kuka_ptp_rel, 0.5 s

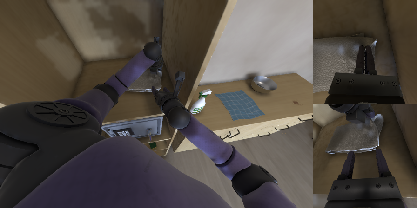R joints 43 3 -77 100 -2 -45 -114, 330 206 1296, 57 76 -32, 69 -65 -31, 43. L joints 36 39 -20 94 24 -90 -144, 450 305 1280, 50 26 -83, 39 -92 -6, 2. Torso joints 711. Head 35 55. Camera 77 44 1623, 47 33 -82, 57 -82 0

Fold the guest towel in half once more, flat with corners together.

R: PTP_REL {A1 -0.02, A2 0.00, A3 -0.01, A4 0.05, A5 -0.04, A6 -0.04, A7 0.00}
L: PTP_REL {A1 0.69, A2 -2.36, A3 -1.34, A4 -4.11, A5 -3.46, A6 1.93, A7 3.12}
L: GRIP(17.1)
